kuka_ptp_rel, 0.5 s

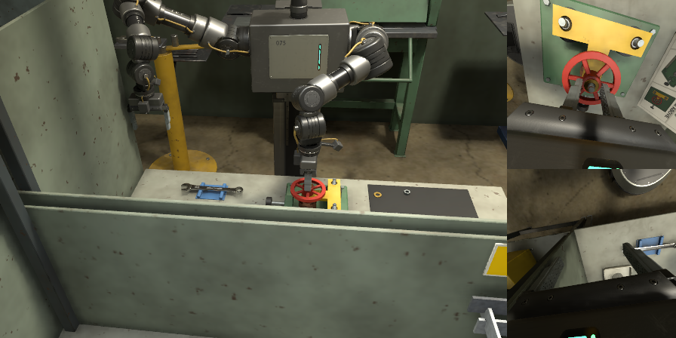R joints -14 120 4 121 -64 18 130, 362 -519 204, 0 0 -100, 0 100 0, 110. L joints 105 -4 -118 67 -69 25 68, 594 32 140, 0 0 -100, 100 -7 0, 34. Torso joints 730. Camera 1691 -22 1019, -80 -8 -60, -7 100 -4

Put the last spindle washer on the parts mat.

R: PTP_REL {A1 0.13, A2 -0.01, A3 -0.03, A4 0.13, A5 -0.04, A6 -0.02, A7 0.08}
L: PTP_REL {A1 0.96, A2 0.42, A3 0.45, A4 0.53, A5 -0.63, A6 0.51, A7 -0.10}
L: GRIP(0.4)
